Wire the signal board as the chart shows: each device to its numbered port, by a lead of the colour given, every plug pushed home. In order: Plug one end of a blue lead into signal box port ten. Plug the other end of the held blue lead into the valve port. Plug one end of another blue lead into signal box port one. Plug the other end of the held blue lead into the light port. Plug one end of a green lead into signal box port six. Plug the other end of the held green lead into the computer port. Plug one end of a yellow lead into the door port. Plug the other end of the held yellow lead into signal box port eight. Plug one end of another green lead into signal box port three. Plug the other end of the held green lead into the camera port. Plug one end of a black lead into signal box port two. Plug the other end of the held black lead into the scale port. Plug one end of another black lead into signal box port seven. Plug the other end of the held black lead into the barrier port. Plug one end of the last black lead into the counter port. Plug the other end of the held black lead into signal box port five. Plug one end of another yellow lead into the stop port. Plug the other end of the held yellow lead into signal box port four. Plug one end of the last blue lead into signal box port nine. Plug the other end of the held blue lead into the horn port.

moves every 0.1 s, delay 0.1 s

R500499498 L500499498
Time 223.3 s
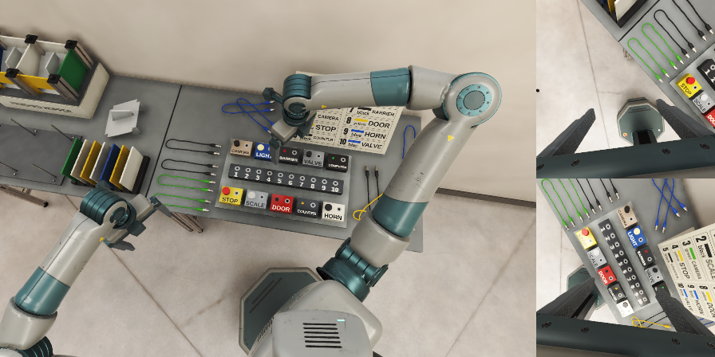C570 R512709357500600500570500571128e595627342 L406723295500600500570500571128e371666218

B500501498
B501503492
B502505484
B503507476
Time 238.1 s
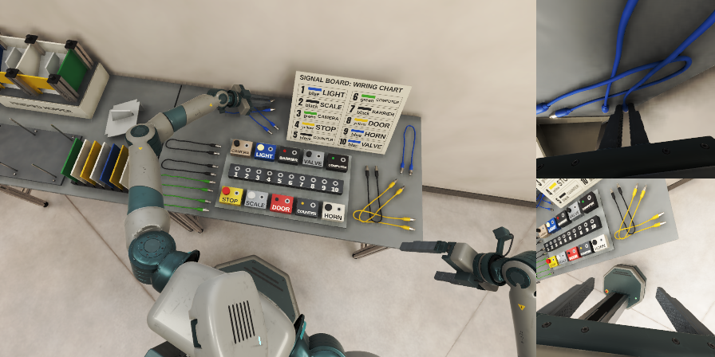C570 R600715271468593515577535447128e628686183 L496786452575557533460500592012e389725370

R496486508497496493500e502477521
R497486506497496492500e501477519
R498486505497497492500e500477517
R498486504497498492500e499477516
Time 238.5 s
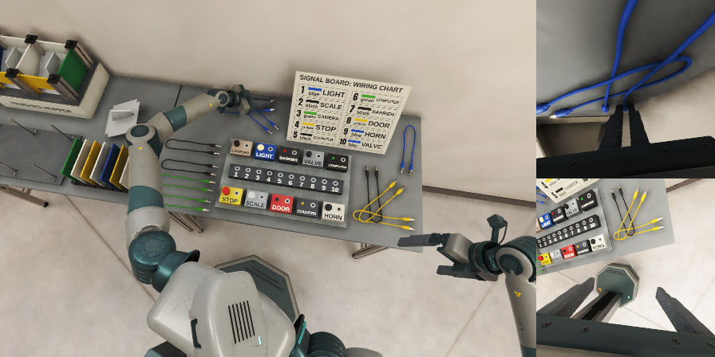C570 R599711274474596510582527449128e629679189 L496786452575557533460500592012e389725370

R499486503497498493500e498477515
R499486502497498493500e497476513
R500486501497499493500e497478512
R500486501497499493500e497479510
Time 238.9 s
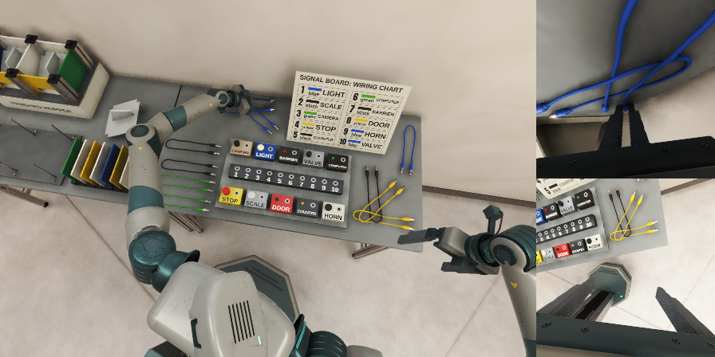C570 R598706275482598507585519451128e628671194 L496786452575557533460500592012e389725370

R501487500497500493500e496479509
R501487499498500494500e495479508
R501488499498500494500e495480506
R501488499498500495500e496483506
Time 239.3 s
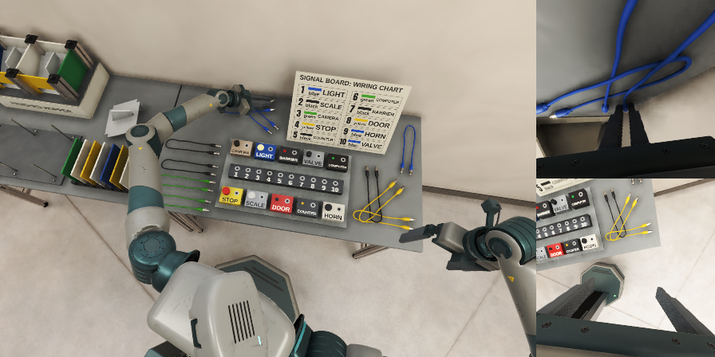C570 R599702275490599503586511451128e627665196 L496786452575557533460500592012e389725370

R501490498498500495500e496485505
R501491498498500495500e496486505
R500492498499500496500e496487504
R500492498499500496500e497490503
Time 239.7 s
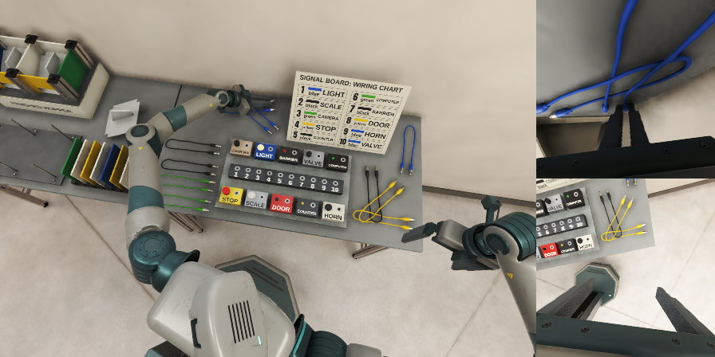C570 R600699275495600501587505450128e626659197 L496786452575557533460500592012e389725370

R500493498e497491503
R500495499499501498500
R500496499
hold
